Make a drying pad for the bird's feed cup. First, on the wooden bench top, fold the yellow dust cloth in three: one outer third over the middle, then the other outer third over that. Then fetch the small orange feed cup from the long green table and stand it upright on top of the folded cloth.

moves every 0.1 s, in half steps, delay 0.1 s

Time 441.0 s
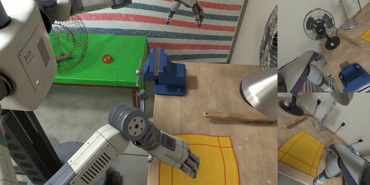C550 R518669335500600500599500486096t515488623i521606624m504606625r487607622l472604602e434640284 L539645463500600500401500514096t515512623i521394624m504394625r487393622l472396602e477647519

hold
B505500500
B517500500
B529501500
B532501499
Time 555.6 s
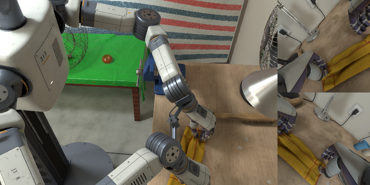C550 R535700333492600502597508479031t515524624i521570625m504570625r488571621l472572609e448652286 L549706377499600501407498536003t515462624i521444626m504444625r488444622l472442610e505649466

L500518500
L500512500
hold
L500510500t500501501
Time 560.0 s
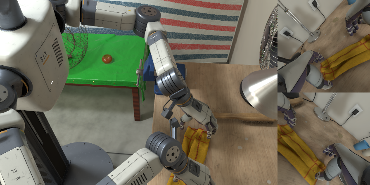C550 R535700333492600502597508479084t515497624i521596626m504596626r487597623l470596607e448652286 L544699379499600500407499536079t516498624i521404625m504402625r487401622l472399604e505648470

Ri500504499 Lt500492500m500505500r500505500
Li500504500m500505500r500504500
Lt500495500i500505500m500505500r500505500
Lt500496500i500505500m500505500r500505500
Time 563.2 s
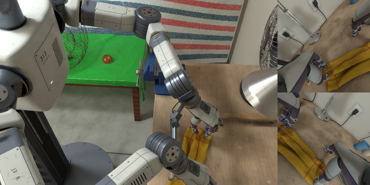C550 R535700333492600502597508479096t515487623i521604625m504606625r487606622l473603603e448652286 L551699376499600500407499536015t515474624i521444626m504444625r488444622l472399604e505646466

Lt500496500
Lt500496500
Lt500496500
Lt500496500
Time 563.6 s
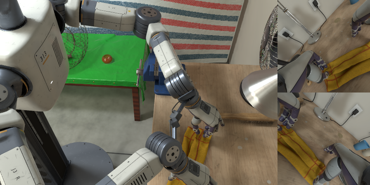C550 R535700333492600502597508479096t515487623i521604625m504606625r487606622l473603603e448652286 L551699376499600500407499536009t515468624i521444626m504444625r488444622l472395602e505646466

Lt499497500
Lt499497500
Lt500496498i500503498m500502499
Lt501488496i500507497m500504498l500501500
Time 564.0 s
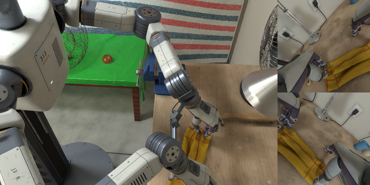C550 R535700333492600502597508479096t515487623i521604625m504606625r487606622l472603603e448652286 L551699376499600500407499536005t515464624i521444626m504444625r488444622l472395602e505646466

Lt500499500i500501500m500501500l500508504
Lt501495499i500503500m500501500l501517507
Lt502488495i500507497m500502499l501527506
Lt502485494i500508496m500504498l501533503
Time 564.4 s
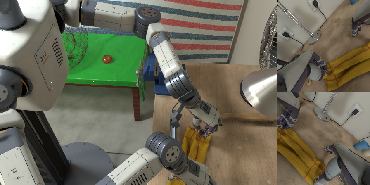C550 R535700333492600502597508479096t515487623i521604625m504606625r487606622l472603603e448652286 L551699376499600500407499536000t515458623i521448625m504446624r488444622l472409608e505646466

Lt500505502i500496501m500497501l499521501
Ll500515499
Ll500508499
hold
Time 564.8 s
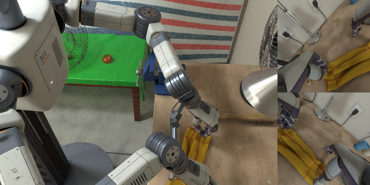C550 R535700333492600502597508479096t515487623i521604625m504606625r487606622l472603603e448652286 L551699376499600500407499536000t515460623i521445625m504445625r488444622l472437610e505646466

hold
hold
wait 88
R494498500500492500500 L498498499500510500500
R487496502500482497500 L494498498500522500500
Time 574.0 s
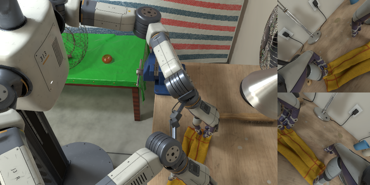C550 R534700333492600502598508481096t515487623i521604625m504606625r487606622l472603603e448652286 L551699376499600500407499538003t515462624i521444625m504444625r488444622l472442609e505646466

R482494503500476497500 L491496498500532500500
R479494503500474497500 L490496496500534500500
R480494504501472496500 L490494496500536500500
R482494503501472496500 L491496495500536500500
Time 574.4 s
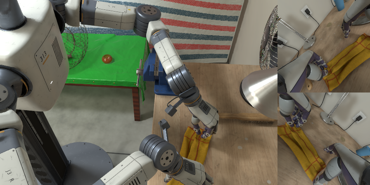C550 R531699334494600500600506496096t515487623i521604625m504606625r487606622l472603603e444650284 L549698376499600501417499555003t515462624i521444625m504444625r488444622l472442609e505646469

R480494504501472496500 L493496496500536500500
R480494504501472496500 L490496496500536500500
R479496503501472496500 L490496496498536499500
R479494503500472497500 L490496496498536499500e501494511
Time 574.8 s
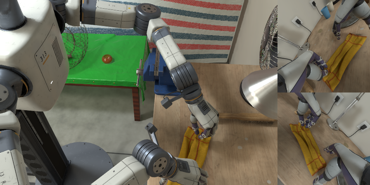C550 R527697334497600500599503516096t515487623i521604625m504606625r487606622l472603603e439649281 L547697375500600501433499575003t515462624i521444625m504444625r488444622l472442609e505646472

R482494503500474497500 L493496496500534500500
R483494504500476497500 L493494496499532502500
R487496502501480498500 L494496498499528502500
R489498501501486498500 L496498499500522500500
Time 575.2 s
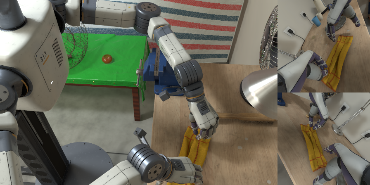C550 R523696335499600499594501534096t515487623i521604625m504606625r487606622l472603603e434647278 L545696374500600500454500589003t515462624i521444625m504444625r488444622l472442609e506646473

R494498500501492498500 L496500499500512500500
R497500500 L498500499
hold
hold
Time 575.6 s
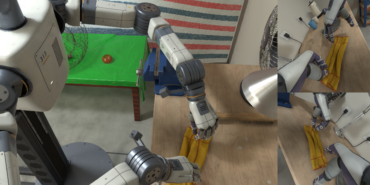C550 R523696335500600500593500538096t515487623i521604625m504606625r487606622l472603603e433647278 L545696374500600500459500591003t515462624i521444625m504444625r488444622l472442609e505646473

hold
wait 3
Lt511496500i501488502m499496502r500499500
Lt535482492i503458500m499473507r498486503l499496501
Lt546466478i504433486m499440501r496456503l494481501
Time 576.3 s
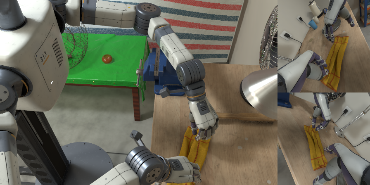C550 R523696335500600500593500538096t515487623i521604625m504606625r487606622l472603603e433647278 L545696374500600500459500591011t531457624i522427628m503435629r487440623l472441609e505646473

Lt535454464i504435474m501420481r496435491l486458493
Lt506452458i502459476m501439475r497433474l489450482
Lt495470472i501483487r499462478l495463481
Lt492486487i500495495r500485488l498481486
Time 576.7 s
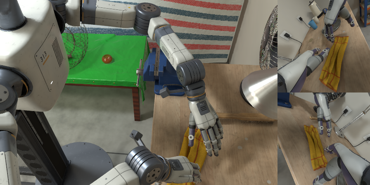C550 R523696335500600500593500538096t515487623i521604625m504606625r487606622l472603603e433647278 L545696374500600500459500591030t562402579i526361602m504353609r483363605l459387595e505646473

Lt495497499i501502502m500505504r500499499l499494494
Lt495505508i502510509m500542519r501518512l499505503
Lt490513515i503519515m501592503r504573514l507540515
Lt482519515i502524515m501595456r507598476l517575495
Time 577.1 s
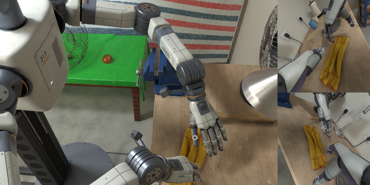C550 R523696335500600500593500538096t515487623i521604625m504606625r487606622l472603603e433647278 L545696374500600500459500591012t556402582i528367608m504382624r484375613l459387594e505646473

Lt479516510m501556438r506572443l518568462
Lt485510505i500511505l520531453
Lt493504500m500500487l506505473
Lt498502501m500500496l499500491
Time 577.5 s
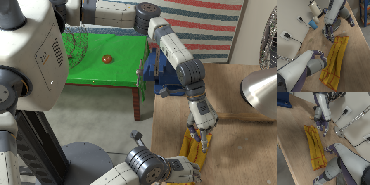C550 R523696335500600500593500538096t515487623i521604625m504606625r487606622l472603603e433647278 L545696374500600500459500591000t533420595i529389621m505460566r490463564l479463560e505646473

Lt500502501r500499495l500500496
Lt500502500
Lt500501499l500500499
Rt501501501i500502499
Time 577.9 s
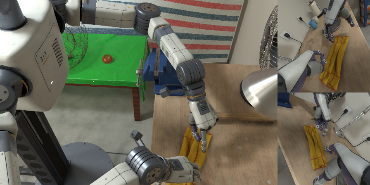C550 R523696335500600500593500538096t515487623i521604625m504606625r487606622l472603603e433647278 L545696374500600500459500591000t533422595i529390621m505460564r490462559l478463554e505646473

Rt519512503i501509496m500504500r500501500
Rt549541496i502521490m500514497r499509497l498503498
Rt557570478i505534478m500528492r498516494l495507495
Rt532586458i505530478m500535484r496529483l491514489
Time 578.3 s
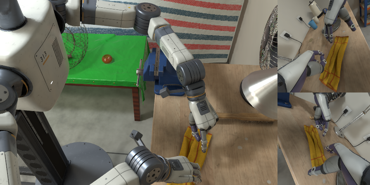C550 R523696335500600500593500537089t553513623i522617619m504617624r487612620l472604603e433647278 L545696374500600500459500591000t532422594i529390621m505460564r490462558l478463555e505646473

Rt490577456m501529481l490515487
Rt483544472r498513490l492515485
Rt486518488m500507492r499505495l495511488
Rt496501501i500496504m500492507r499500500
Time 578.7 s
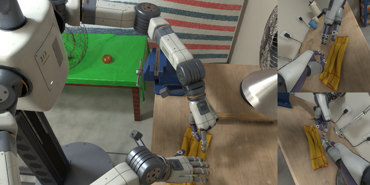C550 R523696335500600500593500538031t562600575i527641600m505652603r483639604l461622587e433647278 L545696374500600500459500591000t532422594i529390621m505460564r490462558l478463555e505646473

Rt493492511i501486512m500442524r501474515l500491508
Rt487485516i502476518m501398498r505420510l507449521
Rt478482514i503481513m501408453r507404468l516419497
Rt479486508i502489506m495453440r505435442l516432458
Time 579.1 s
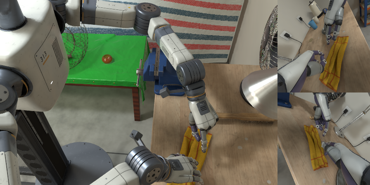C550 R523696335500600500593500538000t550589590i528622616m509563616r486578619l463587605e433647278 L545696374500600500459500591000t532422594i529390621m505460564r490462558l478463555e505646473

Rt487495500i500492504m499492466l516470454
Rt495497501i499493503m501500489l504497473
Rt499497501m501500496l499501492
Rr500500498 L497504497
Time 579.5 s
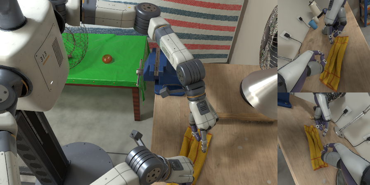C550 R523696335500600500593500538000t533580594i529610622m505540565r490536563l478537556e433647278 L545696374500600500459500591000t532422594i529390621m505460564r490462558l478463555e505646473

Rr500501496l500500499 L491518486
Rl501500499 L484534476
L482544471
L485544474
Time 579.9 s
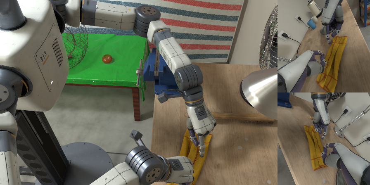C550 R523696335500600500593500538000t533578595i529610622m505540564r490537559l478537555e433647278 L543701371500600500459500591000t532422594i529390621m505460564r490462558l478463555e505648471

L490540484
L497534495
L498522499
L500514500
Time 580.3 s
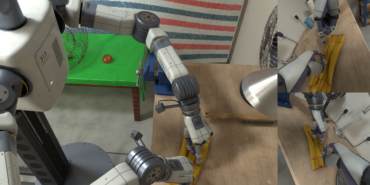C550 R523696335500600500593500538000t533578595i529610622m505540564r490537559l478537554e433647278 L541708368500600500459500591000t532422594i529390621m505460564r490462558l478463555e504652467

L500510500
hold
hold
hold
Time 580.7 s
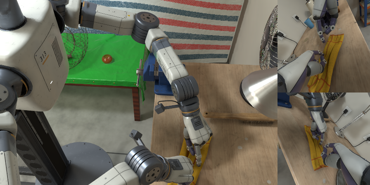C550 R522696335500600500593500538000t533578595i529610622m505540564r490537559l478537554e433647278 L541708368500600499459501591000t532422594i529390621m505460564r490462558l478463555e504653467

L502508501
hold
R503510505
R510528519503500497500
R514542530
R518546531
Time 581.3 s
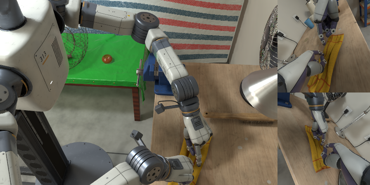C550 R524700339501600501593499537000t533578595i529610622m505540564r490537559l478537554e435649279 L541709368501600499459502591000t532422594i529389621m505460564r490462558l478463555e504653468

R516542524 L500508500i499502501
R509538514
R503528503
R501514498
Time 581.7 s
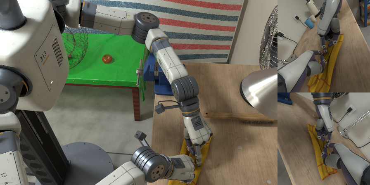C550 R526708342501600501593499538000t533578595i529610622m505540564r490537559l478537554e438653282 L541709368501600498459502591000t532422594i528390621m505460564r490462558l478463555e504653468

R501506498 Li500502501
hold
L502510501
hold
Ri500500499 Li500503501
hold
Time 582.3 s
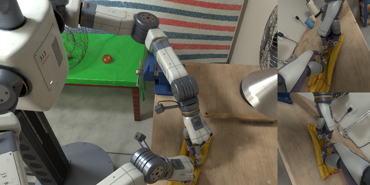C550 R526708342502600501593498538000t533578595i529610621m505540564r490537559l478537554e437653282 L541709368501600498459502591000t532422594i528390621m505460564r490462558l478463555e504653468

hold
Li501503501
R500502500i500500501
R497504500
R494504500
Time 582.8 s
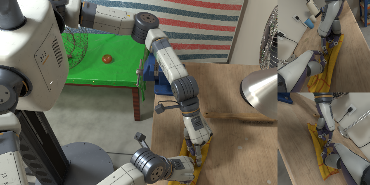C550 R525708342502600501593498538000t533578595i529611621m505540564r490537559l478537554e437653281 L541709368501600498459502591000t532422594i529390621m505460564r490462558l478463555e504653468

R490504502i500499501
R487504502
R485504503i501496501 Li500503502
R482506503
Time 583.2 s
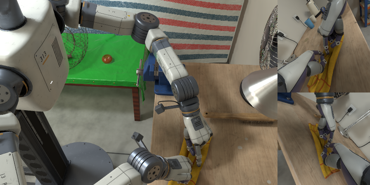C550 R523708343502600501593498537000t533578595i528613621m505540564r490537559l478537554e436653281 L541709368501600498459502591000t532422594i529390621m505460564r490462558l478463555e504653468

R482506503i501495501
R482506503
R480506504i500494502
R479506503
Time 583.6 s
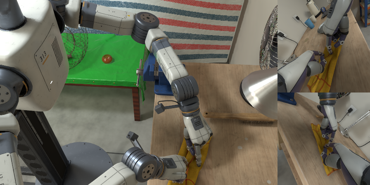C550 R520708343502600501593498537000t533578595i529611620m505540564r490537559l478537554e434653280 L541708368501600498459502591000t532422594i529390622m505460564r490462558l478463555e504653468

R479506503 L500508503i500502500
R480506501i501495502
R483506501i501494503 L502510501
hold
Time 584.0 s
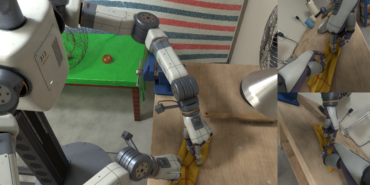C550 R516709344502600501593497537000t533578595i529612621m505540564r490537559l478537554e431652279 L541709368501600498459502591000t532422594i529390621m505460564r490462558l478463555e504653468

Li499503501
R497506500i500493502
Ri500492502
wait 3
R503490500 Li499503502
R507478498497498503500i501492503
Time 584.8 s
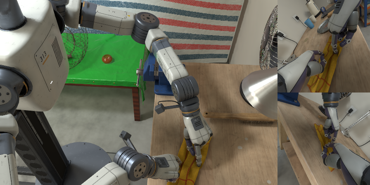C550 R515709344502600501593497537000t533578595i529610621m505540564r490537559l478537554e431652279 L541709368501600498459502591000t532422594i529390621m505460564r490462558l478463555e504653468

R524470494
R542472489i500504499
R551488486i499506498
R549504489 L502510501
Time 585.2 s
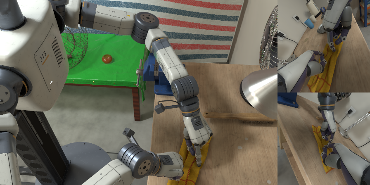C550 R520703343501600500592499538000t533578595i529606623m505540564r490537559l478537554e435651280 L541708368501600498459502591000t532422594i529390622m505460564r490462558l478463555e504653468

R532520493
R513524498i500501500
R501518498i500501500 Li499503501
hold
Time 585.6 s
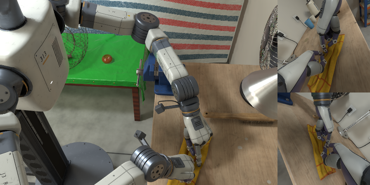C550 R525706342501600500592499538000t533578595i529609622m505540564r490537559l478537554e438653281 L541708368501600498459502591000t532422594i529390622m505460564r490462558l478463555e504653468

R501502498 Li500503500
hold
L500510503
hold
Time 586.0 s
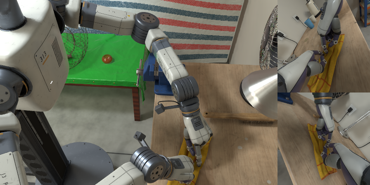C550 R525707342501600500593499538000t533578595i529610622m505540564r490537559l478537554e437653281 L541709368501600498459502591000t532422594i529390621m505460564r490462558l478463555e504654467

R501502498
R505502494 Li499504502
R508504488 L500510503
R508506491503502500500
R504508495 Li500504502
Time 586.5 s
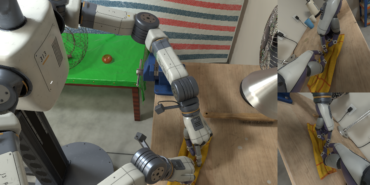C550 R526707341501600500592499538000t533578595i529610622m505540564r490537559l478537554e437653281 L541709368501600498459502591000t532422594i528390621m505460564r490462558l478463555e504654468

R501510498500500500500
R501508498
R503508500
hold
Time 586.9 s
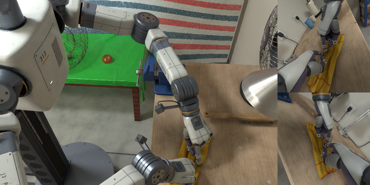C550 R526708340502600501593498538000t533578595i529610622m505540564r490537559l478537554e437653281 L541709368501600498459502591000t532422594i529390621m505460564r490462558l478463555e504654468

R497506500i500499500 Li500505502
R494504500
R492504501
R490504502
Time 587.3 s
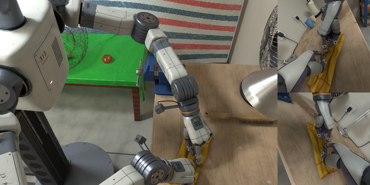C550 R526708340502600501593498538000t533578595i528611621m505540564r490537559l478537554e437653281 L541709368501600498459502591000t532422594i529390621m505460564r490462558l478463555e504654468

R487504502
R486504504i501496501
R485504503 L502510501
R485504503
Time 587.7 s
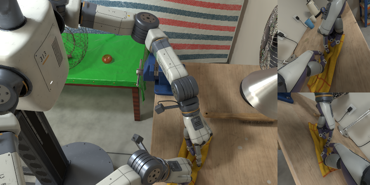C550 R523708341502600501593498537000t533578595i528612620m505540564r490537559l478537554e435653281 L541709368501600498459502591000t532422594i529390621m505460564r490462558l478463555e504654468

R483504504i500496501
R486506504i500496502
R490506502 L500510503
Ri501495502 Li499504501
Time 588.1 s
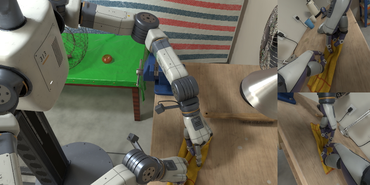C550 R520709342502600501593498537000t533578595i529611620m505540564r490537559l478537554e433653280 L541709367501600498459502591000t532422594i529391622m505460564r490462558l478463555e504654468

hold
Ri501493502
R500504500 L500510503
Ri501493503
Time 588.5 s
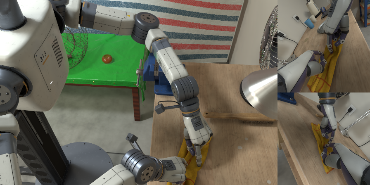C550 R520709342502600501593498537000t533578595i529611620m505540564r490537559l478537554e433653280 L541709367501600498459502591000t532422594i529390621m505460564r490462558l478463555e504654468

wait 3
Ri500493502
hold
hold
Li500504502
R496506499
R492504501
R489504501
R487506502
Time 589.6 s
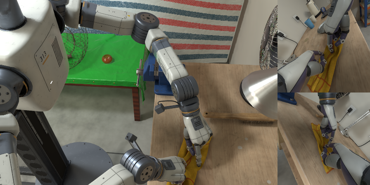C550 R519708342502600501593498537000t533578595i529610621m505540564r490537559l478537554e432652279 L541709368501600498459502591000t532422594i529390622m505460564r490462558l478463555e504654468

R486506504
R486504504
R485504503
R485506503
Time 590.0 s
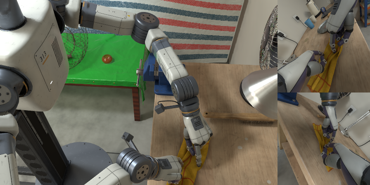C550 R516708343502600501593498537000t533578595i529609621m505540564r490537559l478537554e430652279 L541709368501600498459502591000t532422594i529390622m505460564r490462558l478463555e504654468

hold
Ri501495502
Li499504501
hold
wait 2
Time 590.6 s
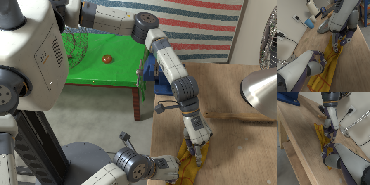C550 R515708343502600501593498537000t533578595i529610622m505540564r490537559l478537554e430652278 L541709367501600498459502591000t532422594i529390621m505460564r490462558l478463555e504654468

R493504502
R489504504
R486502504
R486502504
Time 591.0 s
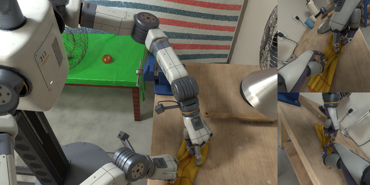C550 R513708344502600501593498537000t533578595i529609622m505540564r490537559l478537554e429652278 L541709367501600498459502591000t532422594i529390621m505460564r490462558l478463555e504654468

R485502505
R485502505
R483500504i500496501
R480496504
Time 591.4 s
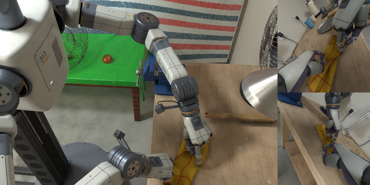C550 R510708345502600501593498537000t533578595i530607623m505540564r490537559l478537554e427651277 L541709367501600498459502591000t532422594i529390621m505460564r490462558l478463555e504654468

R482490506i500498500 Li499503502
R486482504i500503499
R492472503i500505499
R494466500
